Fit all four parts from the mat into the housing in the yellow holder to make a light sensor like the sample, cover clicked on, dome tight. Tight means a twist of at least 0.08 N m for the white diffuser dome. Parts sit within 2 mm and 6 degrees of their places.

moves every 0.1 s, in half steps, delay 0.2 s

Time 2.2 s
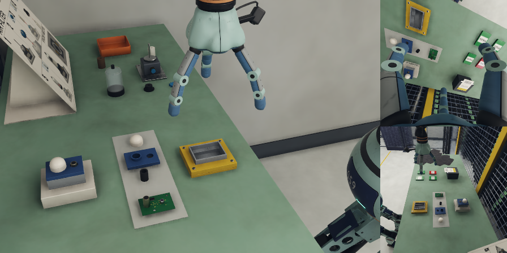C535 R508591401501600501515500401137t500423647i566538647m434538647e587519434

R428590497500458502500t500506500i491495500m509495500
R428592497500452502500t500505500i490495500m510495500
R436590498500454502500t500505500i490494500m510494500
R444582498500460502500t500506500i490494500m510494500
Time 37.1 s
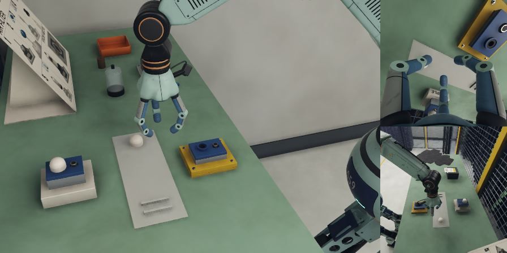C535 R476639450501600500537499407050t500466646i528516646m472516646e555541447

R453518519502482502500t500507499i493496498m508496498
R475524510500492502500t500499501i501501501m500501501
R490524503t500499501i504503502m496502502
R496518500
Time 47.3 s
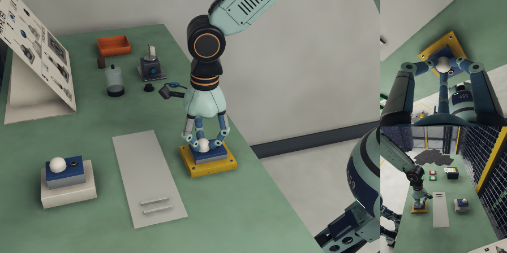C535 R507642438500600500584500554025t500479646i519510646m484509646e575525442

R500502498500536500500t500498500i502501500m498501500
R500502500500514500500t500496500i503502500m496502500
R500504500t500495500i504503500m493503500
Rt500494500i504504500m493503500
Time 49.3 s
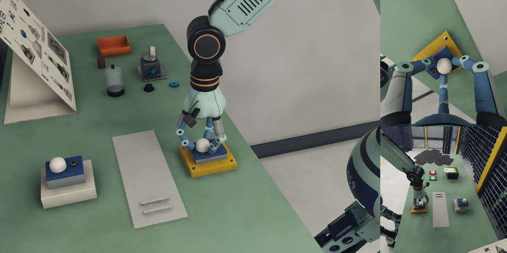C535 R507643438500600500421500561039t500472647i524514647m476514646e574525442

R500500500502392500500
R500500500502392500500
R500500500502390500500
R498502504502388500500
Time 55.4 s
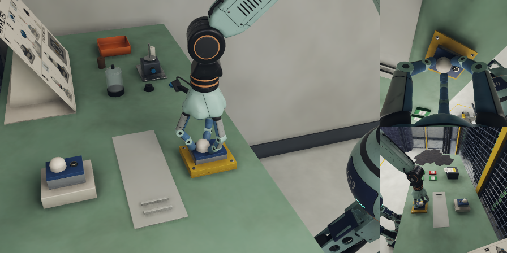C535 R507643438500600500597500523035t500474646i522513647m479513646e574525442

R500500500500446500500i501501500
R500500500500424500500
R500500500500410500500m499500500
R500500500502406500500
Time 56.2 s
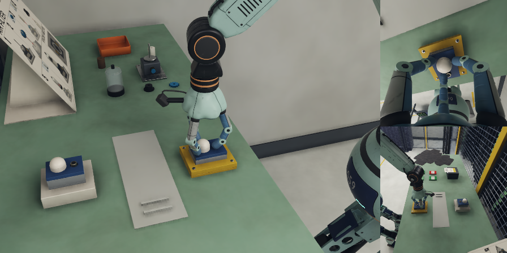C535 R507643438500600500534500594039t500473646i524514647m475512646e574525442

R498502504500408500500t500504501m507504501
R498502504500418500500
R500502500502436500500t500504500m504499500
R502500498502454500500t500506500
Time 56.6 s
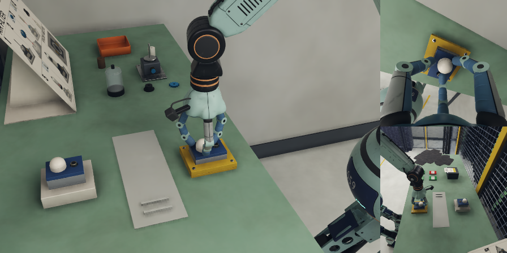C535 R507643438500600500466500594037t500475647i524514647m478512647e574525442

R500500498500472500500t500506500m500501500
Rt500505500
Rt500501500m501500500
Rt500504498i495497498m507497497
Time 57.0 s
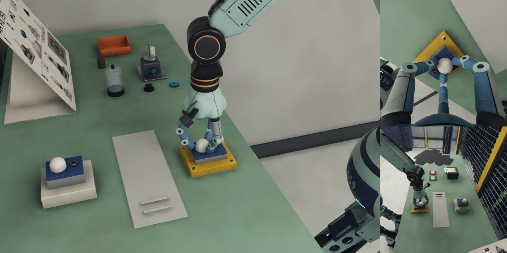C535 R507643438500600500440500580032t500481647i524514647m479512647e574525442

Rt500507496i490494496m511494495
R500500502500512500500t500510495i488493495m514493494
R500500500500534500500t500510495i489494496m514492494
R500500500500544500500t500508496i492496497m511493495
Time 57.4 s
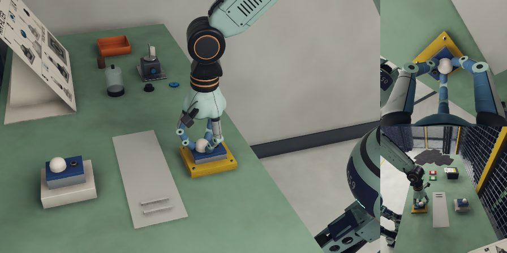C535 R507643438500600500441500580027t500482646i521512645m480511646e574525442

R498500500500540500500t500508497i492497497m509493496
R498500500500534500500
R500500500500534500500
R500500502500536500500
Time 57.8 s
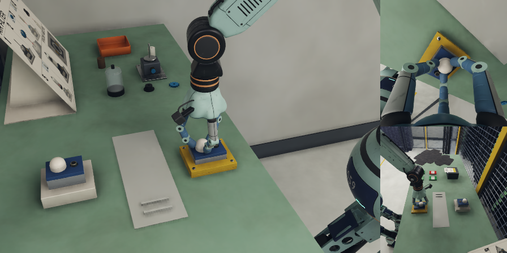C535 R507643438500600500466500594027t500482646i521511645m481511646e574525441

R500500502500538500500
R500500500500538500500
R500502500500536500500t500509496i491496497m511493495
R500502502500536500500t500508496i492497497m509493495
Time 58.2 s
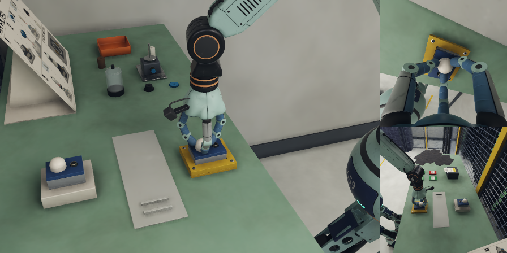C535 R507643438500600500493500600027t500482646i521512645m481511646e574525442

R500500502500538500500i491497497m510493495
R502500502500538500500t500510495i490496496m511492494
R502500500500536500500t500511495i488495495m513492494
R500500500500536500500t500512495m513491493
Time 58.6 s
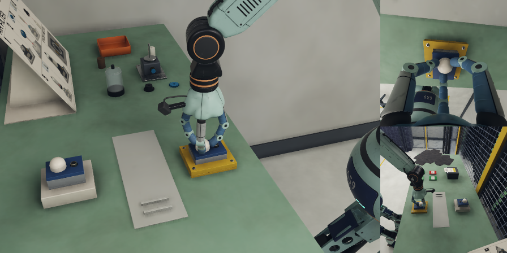C535 R507643438500600500521500598026t500482646i520511645m481510646e574525442

R500500502500538500500i487495495
R502500502500538500500t500510496i489497496m510491495
R502500502500536500500t500511495i488497495m511491494
R502502500500536500500i486497495m512490494
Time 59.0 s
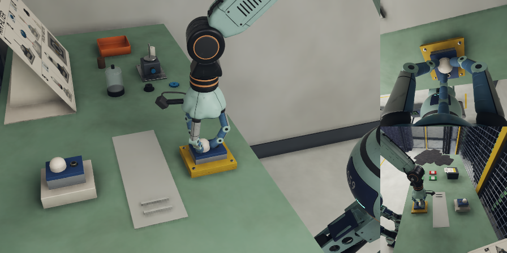C535 R507643438500600500547500589026t500482646i521510645m482511646e574525442

R502502500500538500500m511490494
R502500502500532500500
R502500502500522500500
R500500500500498500500i485499494
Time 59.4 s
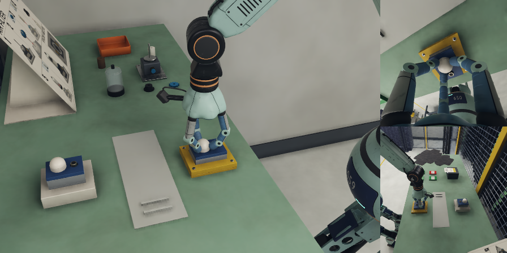C535 R507643438500600500569500573025t500482646i522509645m483510646e574525442

hold
hold
hold
Rm510490494
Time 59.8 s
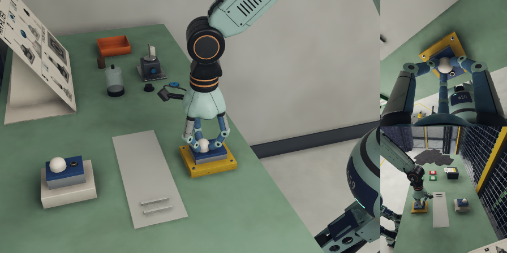C535 R507643438500600500570500572025t500482646i521510645m482510646e574525441

Rt500510495i488497495m509491495
Rt500504498i495499498m504496498
Rt500499500i501500500m500501500
Rt500497500i502502500m498502500
Rt500496500i503503500m496502500
Rt500490500i507506500m493504500
R500498500i506505501
Ri501502501
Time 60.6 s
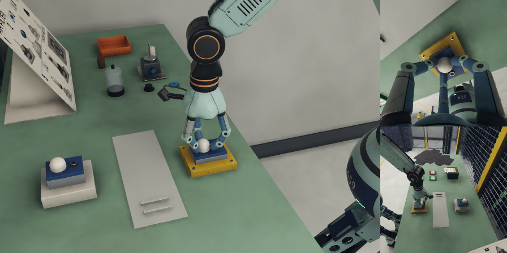C535 R507643438500600500570500572035t500476646i525513645m478512646e574525441

R500500500t500496500i500501501m496503501
Rt500497500
R500498500t500496500i502502500m496502500
R500490500t500496500i503502500m497502500
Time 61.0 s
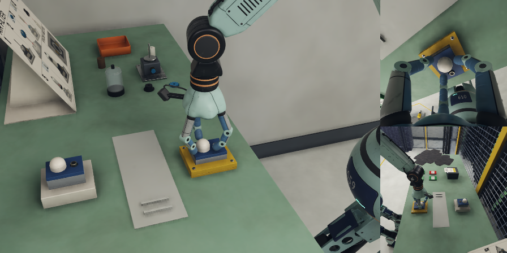C535 R507643438500600500570500572047t500468647i528516647m473516647e574525442

R500482500m497502500
R500466500t500496500i504502500m496502500
R500450500i503502500
R502434500t500495500i504503500m496502500
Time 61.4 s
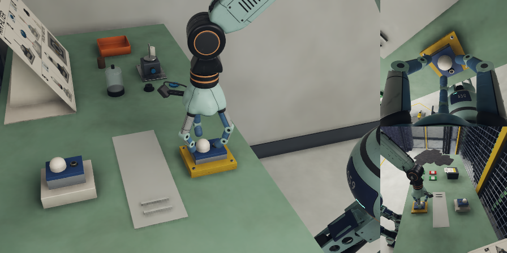C535 R507639438500600500570500572055t500464647i531518647m469518647e577524442

R500426500i503502500m497502500
R500440500t500495500i504502500m495503500
R500458500
R500478500
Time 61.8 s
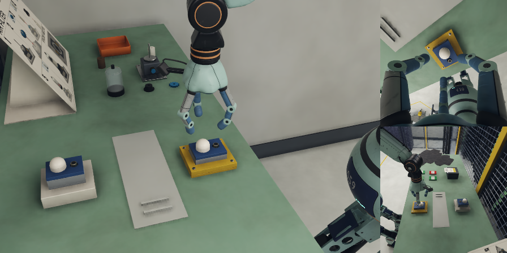C535 R507625438500600500570500572065t500459647i535520647m465520647e583520442

hold
hold
hold
hold
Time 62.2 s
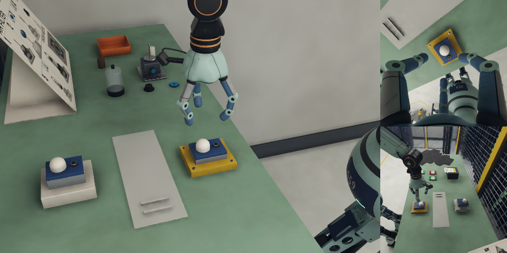C535 R507622438500600500570500572070t500457647i536521647m463521647e585519442

hold
hold
hold
hold
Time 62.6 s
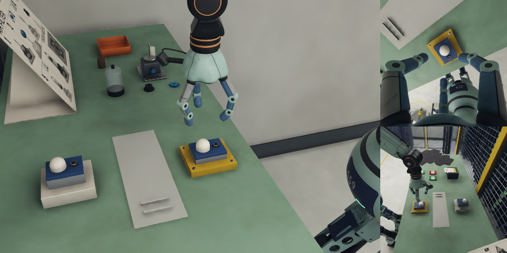C535 R507622438500600500570500572070t500457647i536521647m463522647e584519442

hold
hold
hold
hold
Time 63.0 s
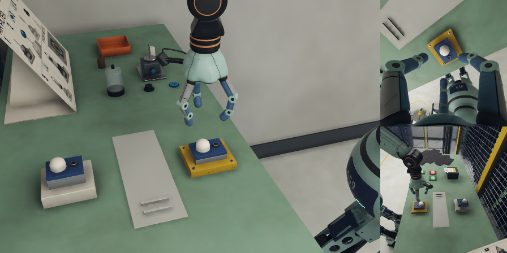C535 R507622438500600500570500572070t500457647i536521647m463522647e584519442

done
